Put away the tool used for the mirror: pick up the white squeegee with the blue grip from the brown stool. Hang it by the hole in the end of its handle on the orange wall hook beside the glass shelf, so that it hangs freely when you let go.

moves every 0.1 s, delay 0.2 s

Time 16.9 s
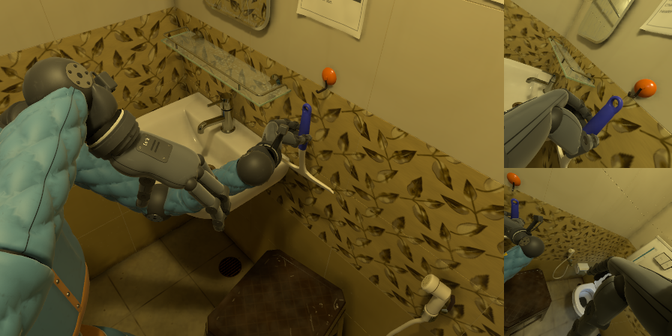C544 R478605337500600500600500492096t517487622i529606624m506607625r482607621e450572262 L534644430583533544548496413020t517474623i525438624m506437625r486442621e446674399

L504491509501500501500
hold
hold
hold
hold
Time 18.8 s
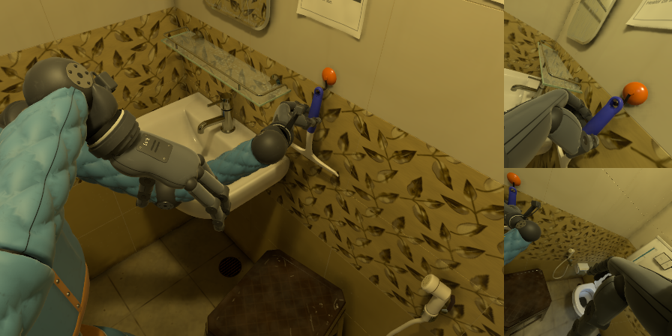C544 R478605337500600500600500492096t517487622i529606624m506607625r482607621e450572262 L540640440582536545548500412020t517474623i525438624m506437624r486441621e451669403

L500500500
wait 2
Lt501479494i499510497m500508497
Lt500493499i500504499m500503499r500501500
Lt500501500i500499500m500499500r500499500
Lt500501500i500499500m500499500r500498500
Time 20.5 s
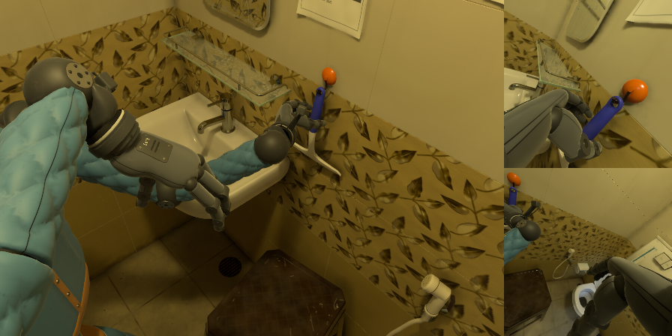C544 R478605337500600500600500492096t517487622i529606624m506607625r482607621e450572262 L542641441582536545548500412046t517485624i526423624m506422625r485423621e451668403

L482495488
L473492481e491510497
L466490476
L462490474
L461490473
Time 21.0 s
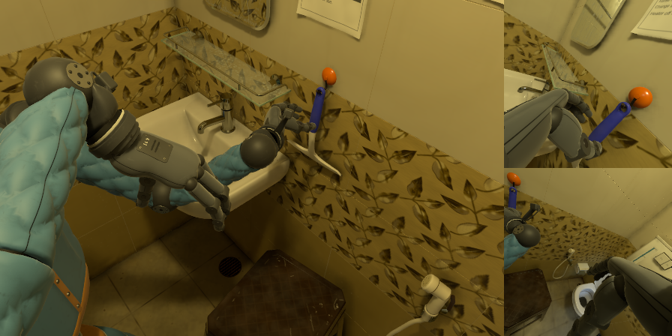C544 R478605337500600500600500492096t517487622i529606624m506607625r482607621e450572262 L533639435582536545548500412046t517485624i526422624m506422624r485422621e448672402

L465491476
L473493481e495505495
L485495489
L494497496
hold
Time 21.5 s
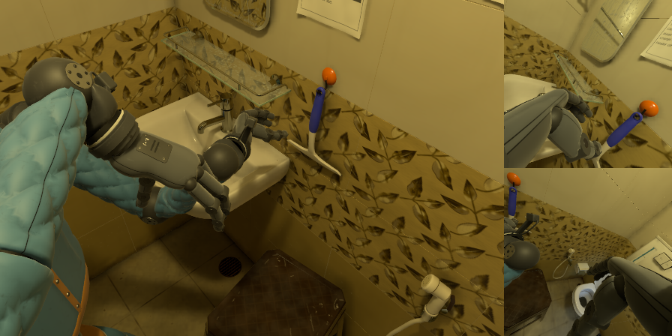C544 R478605337500600500600500492096t517487622i529606623m506607625r482607621e450572262 L516635423582536545548500412046t517485624i526422624m506422624r485422621e442677398

hold
hold
hold
hold
hold
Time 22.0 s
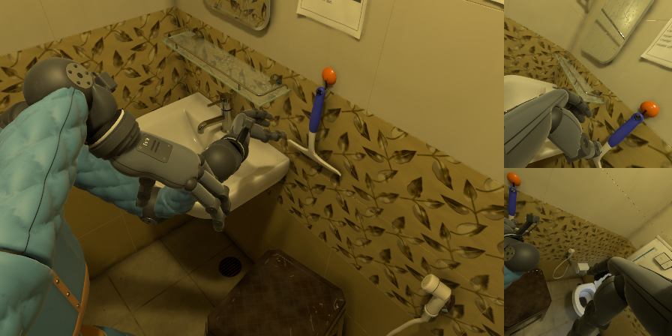C544 R478605337500600500600500492096t517487622i529606623m506607625r482607621e450572262 L515635422582536545548500412046t517485624i526422624m506422624r485422621e442678398

hold
hold
hold
hold
hold
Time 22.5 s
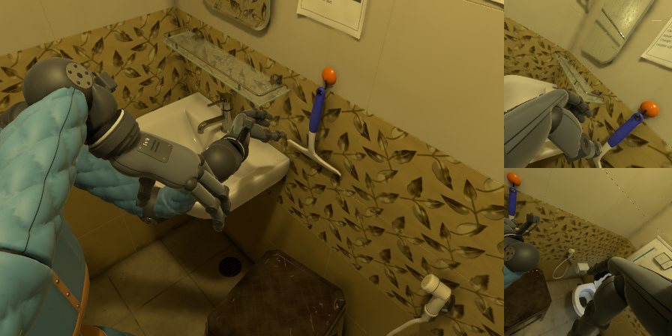C544 R478605337500600500600500492096t517487622i529606624m506607625r482607621e450572262 L515635422582536545548500412046t517485624i526422624m506422624r485422621e442678398

done
